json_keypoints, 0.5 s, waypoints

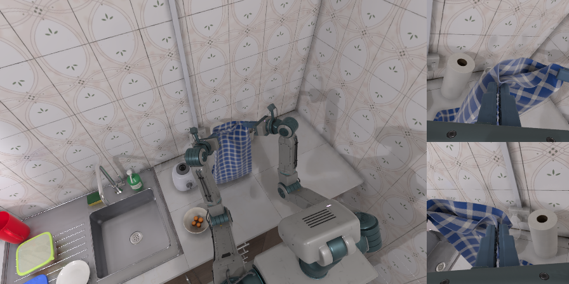R 680 -129 1377, 78 50 -38, 45 -87 -22, 3. L 683 35 1378, 65 -63 -43, -52 -78 35, 2. Camera -10 277 2236, 60 -20 -77, -41 -91 -8
{"right": {"points": [586.6, -189.3, 1422.9, 674.8, -119.4, 1379.8, 685.2, -139.4, 1374.7]}, "left": {"points": [604.9, 110.5, 1429.9, 676.9, 26.3, 1382.4, 688.6, 43.7, 1374.5]}}

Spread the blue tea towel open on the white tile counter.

{"right": {"points": [536.5, -195.7, 1368.8, 618.6, -120.2, 1323.4, 629.2, -138.5, 1317.5]}, "left": {"points": [560.2, 119.9, 1373.8, 619.7, 26.4, 1326.2, 633.0, 43.4, 1315.4]}}
